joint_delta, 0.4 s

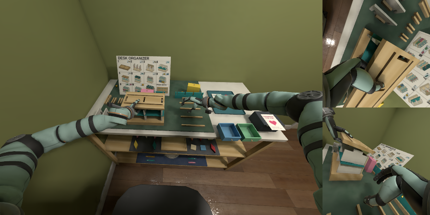R joints 85 51 -113 72 -137 -30 -93, 587 -135 909, 0 50 -87, 71 61 35, 45, tips 13 10 105, 18 68 106, 3 68 105. L joints 46 53 -55 115 32 -64 -98, 562 151 973, 96 -28 6, -5 5 100, 9, tips 12 -28 104, 16 -49 105, 4 -50 105. Torso joints 285. Base. Camera 121 3 1412, 68 3 -74, 4 -100 0

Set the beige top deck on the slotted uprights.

R500500500501500500500501t500500500m500500500 L498497497495500502500491t504479491i500515494m500508497 B500500500
